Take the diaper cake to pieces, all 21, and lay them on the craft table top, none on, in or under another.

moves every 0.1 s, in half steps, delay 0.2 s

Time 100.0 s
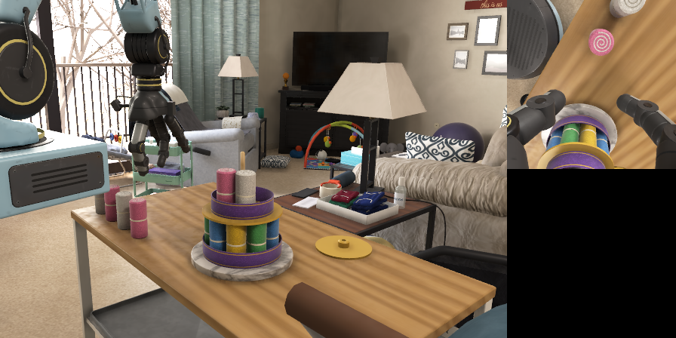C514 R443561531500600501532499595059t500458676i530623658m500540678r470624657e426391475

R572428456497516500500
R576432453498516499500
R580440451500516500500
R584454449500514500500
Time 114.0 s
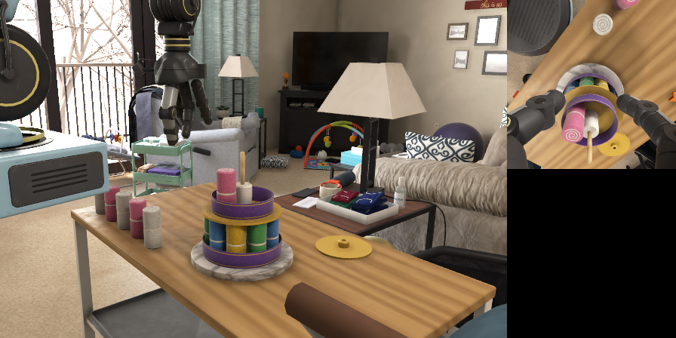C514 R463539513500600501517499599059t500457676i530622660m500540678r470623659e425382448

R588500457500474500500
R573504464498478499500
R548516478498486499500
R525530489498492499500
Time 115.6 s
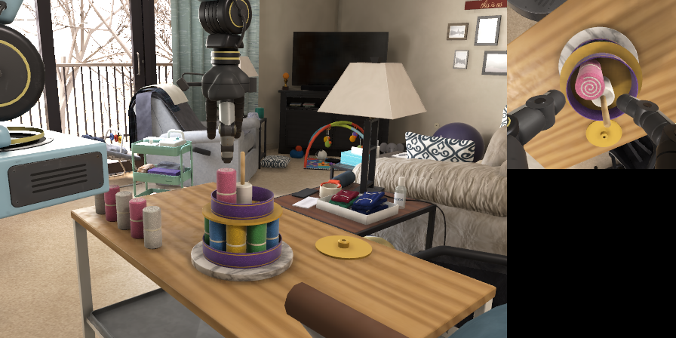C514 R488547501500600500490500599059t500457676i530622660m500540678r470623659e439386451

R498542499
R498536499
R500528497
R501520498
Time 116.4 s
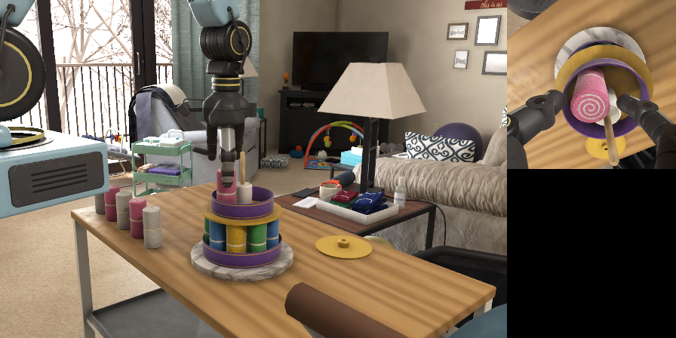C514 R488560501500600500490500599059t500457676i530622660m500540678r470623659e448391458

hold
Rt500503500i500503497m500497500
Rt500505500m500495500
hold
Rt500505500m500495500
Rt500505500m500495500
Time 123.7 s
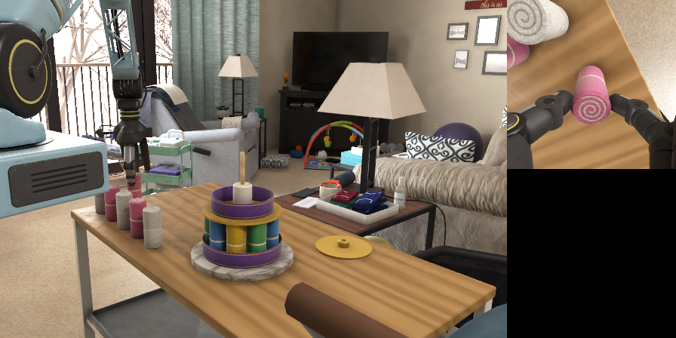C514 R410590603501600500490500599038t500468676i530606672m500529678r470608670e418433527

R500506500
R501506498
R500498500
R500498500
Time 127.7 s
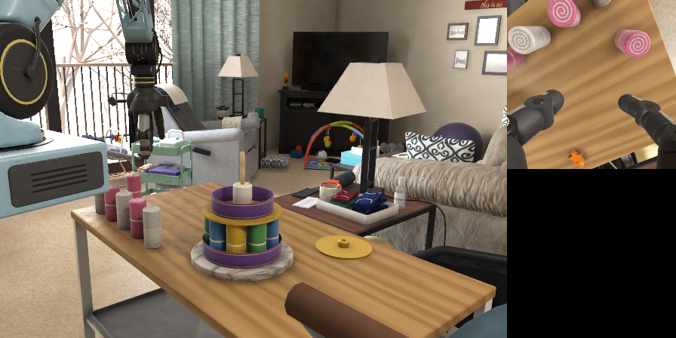C514 R427563583501600501490499599063t500456676i530622659m500542678r470624657e426410506

R574458425
R575456423
R575456423
R575458423
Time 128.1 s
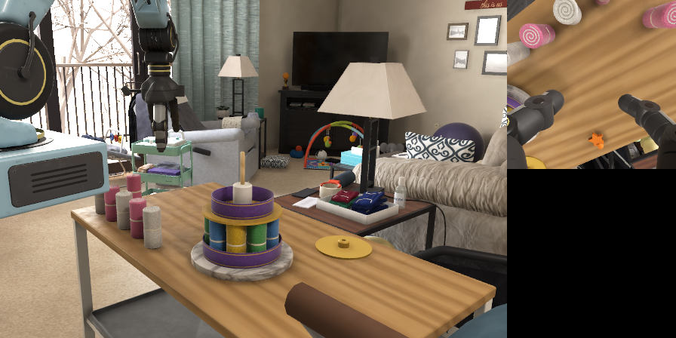C514 R442554568500600501490499599063t500456676i530622659m500542678r470624657e431401491

R573460422
R572458421
R570460420
R569462422
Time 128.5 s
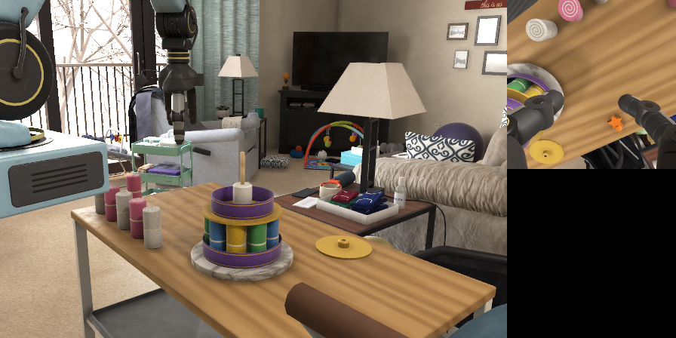C514 R457546552500600501490499599063t500456676i530622659m500542678r470624657e435393477

R569470422
R572476421
R574486418
R578492416
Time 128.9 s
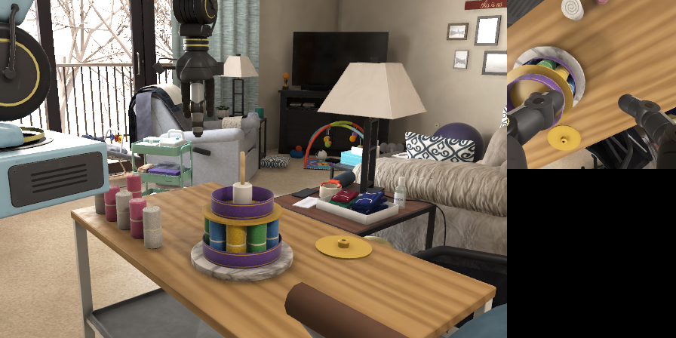C514 R470539536500600501490499599063t500456676i530622659m500542678r470624657e435388463

R577498415
R578500416
R571512423
R558528436
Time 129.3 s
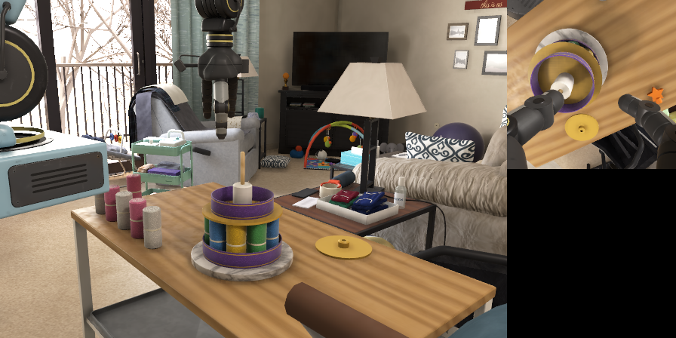C514 R486537520500600501490499599063t500456676i530622659m500542678r470624657e437386455

R540548455
R522562476
R510566490
R501564498
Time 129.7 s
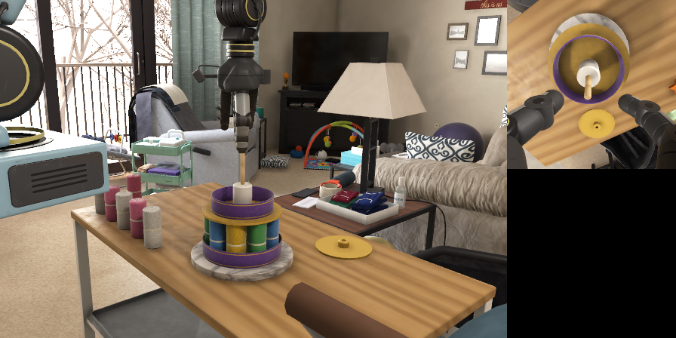C514 R496544508500600500490500599063t500456676i530622659m500542678r470624657e442387453

R500550500
R500534500
R500518500
hold
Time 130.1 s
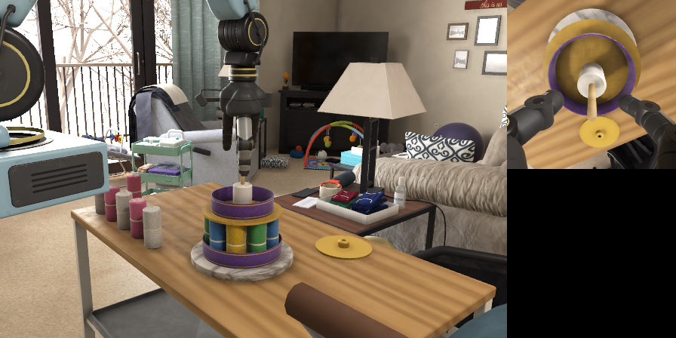C514 R497556507500600500490500600063t500456676i530622659m500542678r470624657e451392459

hold
hold
R498508499
R500518500
R500528500
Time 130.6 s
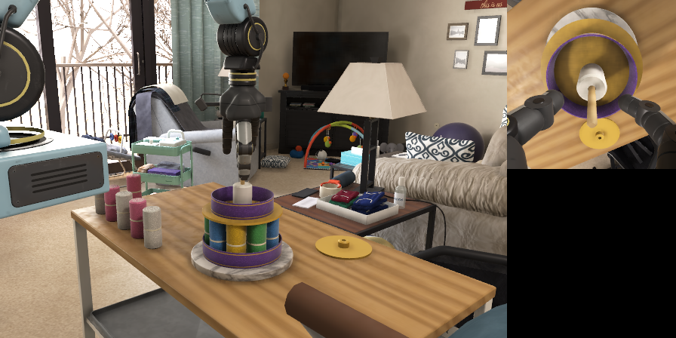C514 R497557507500600500490500599063t500456676i530622659m500542678r470624657e452392460

R502532501
R499536502
R499540502
R500534500
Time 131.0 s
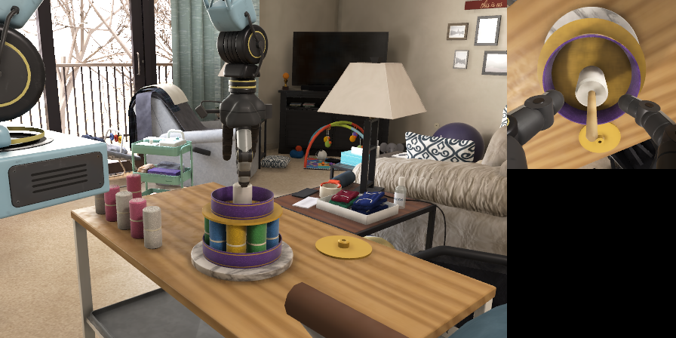C514 R497562507500600500490500599063t500456676i530622659m500542678r470624657e455395463

R500528497
R500516500
R500512500
hold
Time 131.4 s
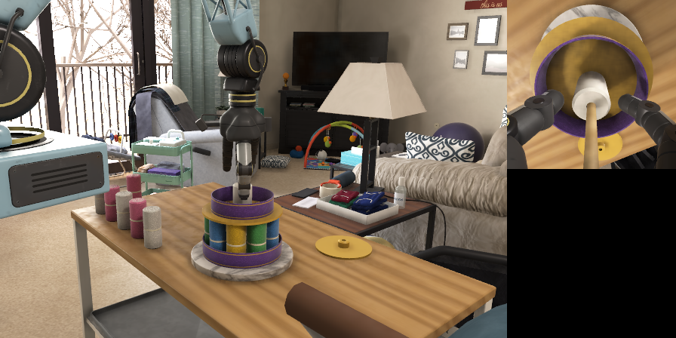C514 R497569507500600500490500600063t500456676i530622659m500542678r470624657e459398467

hold
hold
Rt500502500i500502498m500498500
Rt500505500m500495500
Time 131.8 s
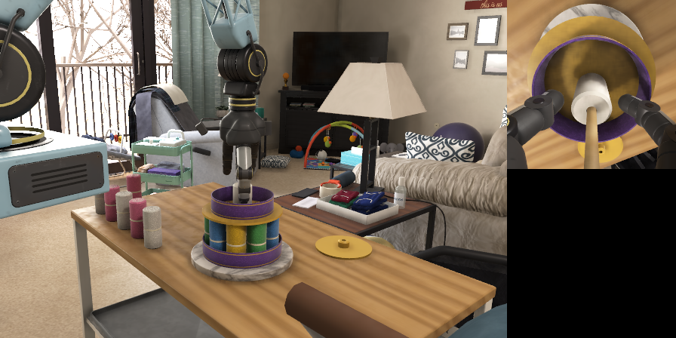C514 R497571507500600500490500599063t500456676i530622659m500542678r470624657e460399467

hold
Rt500505500i500503497m500495500
Rt500505500m500495500
Rt500505500m500495500
Rt500505500m500495500
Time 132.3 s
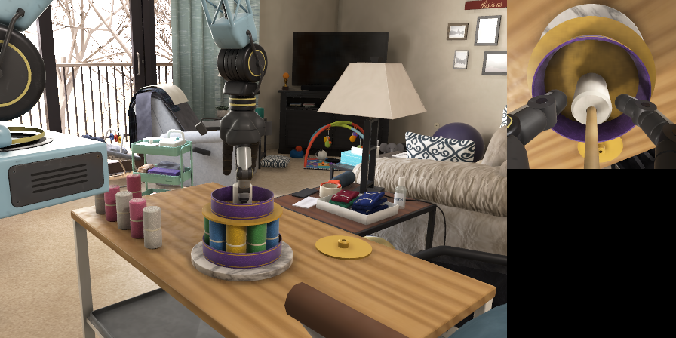C514 R497571507500600500490500599054t500460676i530621660m500538678r470624657e460399467

Rt500505500m500495500
Rt500505500m500495500
Rt500505500m500495500
Rt500501500m500498500
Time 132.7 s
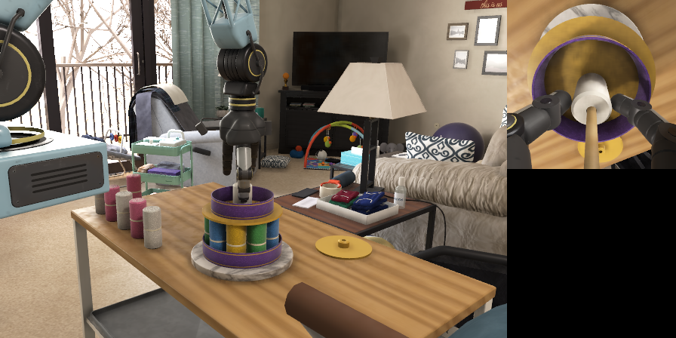C514 R497571507500600500490500599043t500465676i530621661m500532678r470624657e460399467

Rt500505498i500502498m500491497r500497503
Rt500510497i500498501m500483495r500493506
Rt500514496i500495504m500479493r500493506
Ri500493505r500492506
Rt500514496i500495504m500479493r500492506
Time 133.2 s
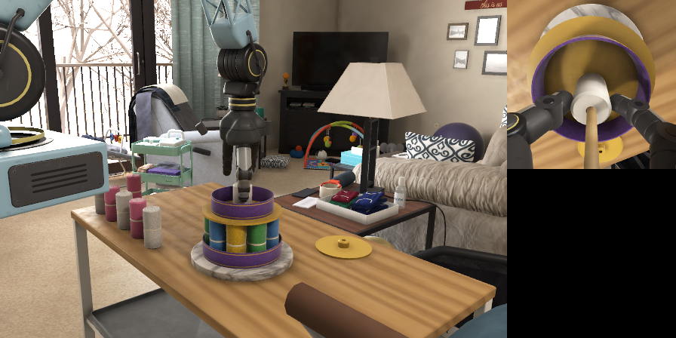C514 R497571507500600500490500599039t500467676i530619662m500530678r470622659e460399467

Ri500497502r500492506
Rr500492505
Ri500500499r500492505
Ri500501499r500492505
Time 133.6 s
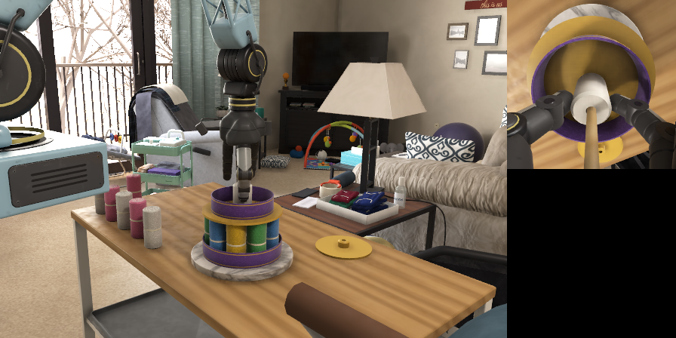C514 R497571507500600500490500599038t500468676i530608670m500529678r470612667e460399467

R500498500r500492505
R500496500
R500492500
R500488500
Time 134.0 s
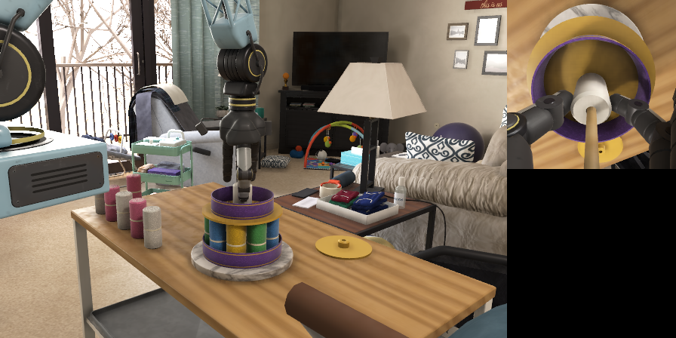C514 R497571507500600500490500599038t500468675i530603673m500529678r470603673e460399467

R500486500
R498484499
R498484499
R498482499
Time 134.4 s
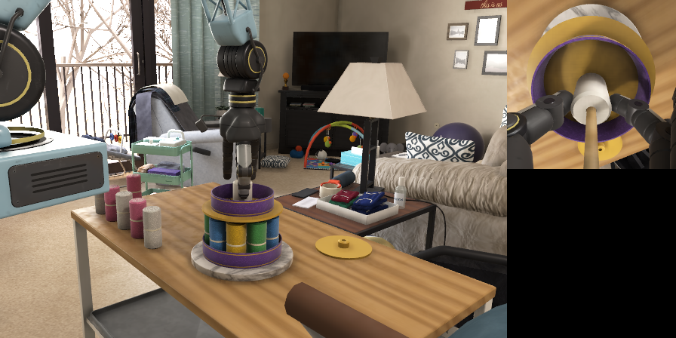C514 R497569508501600500490500599038t500468675i530603673m500529678r470600675e459398466

R500484500
R500486500
R500490500
hold
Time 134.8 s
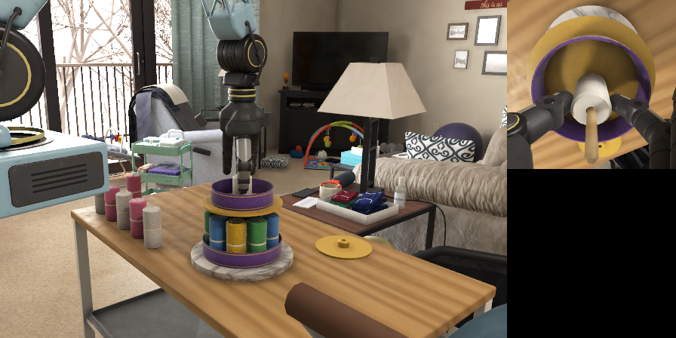C514 R497565507501600500490500599038t500468675i530603673m500529678r470600675e457396464

hold
hold
R500494500
R500488500
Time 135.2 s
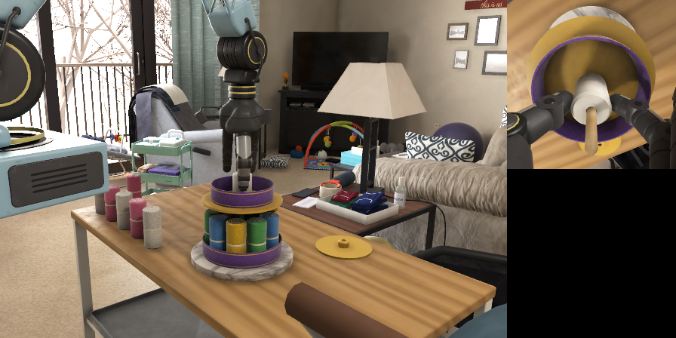C514 R497564508500600500490500599038t500468675i530603673m500529678r470600675e456396464

R500480500
R500476500
R500470500
R500468500
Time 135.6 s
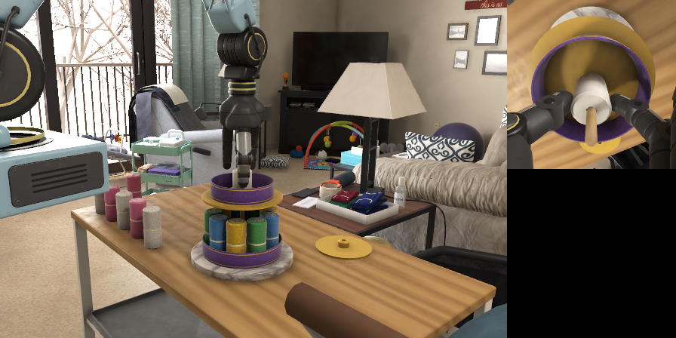C514 R497562508501600500490500599037t500468675i530603673m500529678r470600675e455395463

R500464500
R498464499
R500466500
R500468500
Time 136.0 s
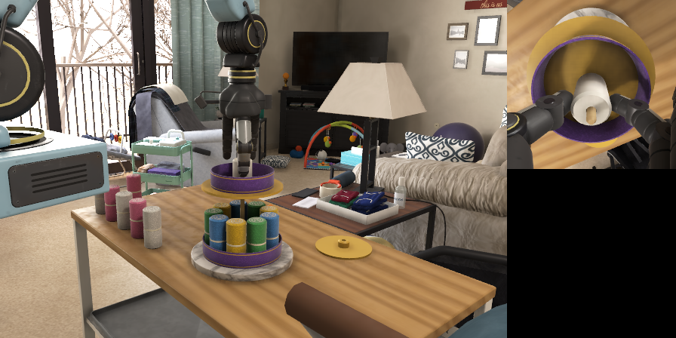C514 R497555507501600500490500599038t500468675i530603673m500529678r470600675e451392459

R498468499
R498466499
R498466499
R498468499
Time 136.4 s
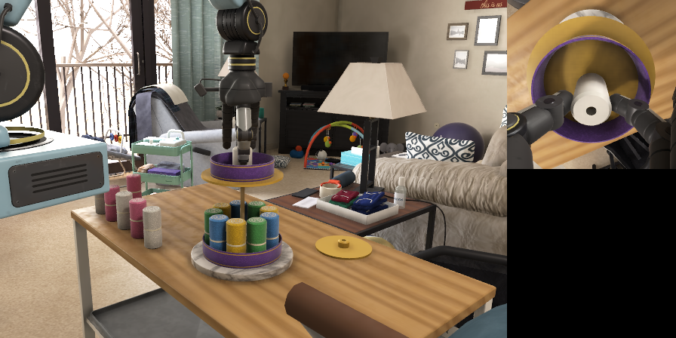C514 R497549507501600500490500599037t500468675i530603673m500529678r470600675e447389456

R498468499
R500466500
R502466501
R502466501
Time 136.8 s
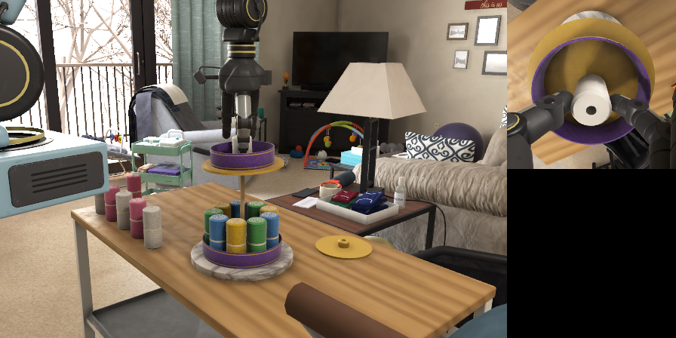C514 R497542507501600500490500599037t500468675i530603673m500529678r470600675e443387452

R500466500
R500466500
R501466498
R501468498
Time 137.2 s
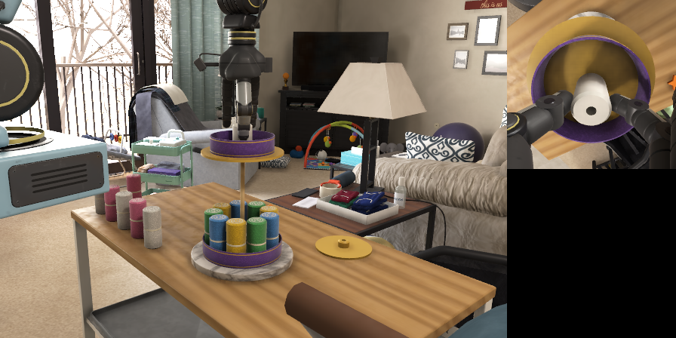C514 R497535508501600500490500599037t500468675i530603673m500529678r470600675e439385449

R501470498
R500476500
R500486500
hold
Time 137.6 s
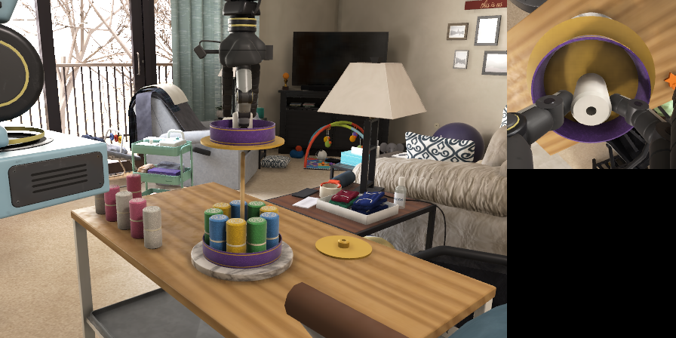C514 R497529507501600500490500599037t500468675i530603673m500529678r470600675e435384446

R500498500
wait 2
R506500499
R512500497
R521500491
